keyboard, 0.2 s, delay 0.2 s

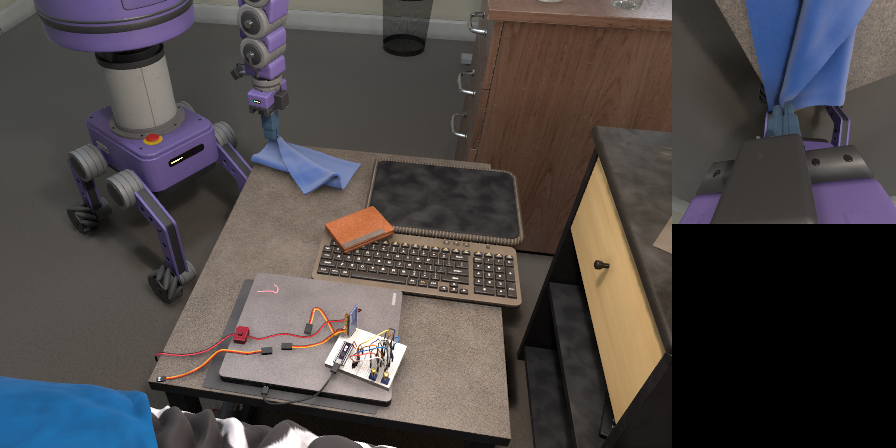R -154 695 1120, 0 100 0, -40 0 -92, 4. Camera 1153, 0 66 75, 100 0 0

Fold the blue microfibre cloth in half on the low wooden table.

> d1 f7 w2 x4
